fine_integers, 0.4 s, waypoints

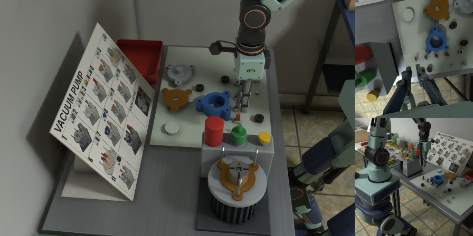R 382 -77 149, 0 0 -100, -9 -100 0, 17. Base. Camera 602 641 873, -4 -68 -73, -100 9 -2
38227,-7710,14858,31339,-1456,-56,1672,0,0,0

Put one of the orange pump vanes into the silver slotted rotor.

38010,-8634,5266,31242,-2845,-61,1671,5,0,0
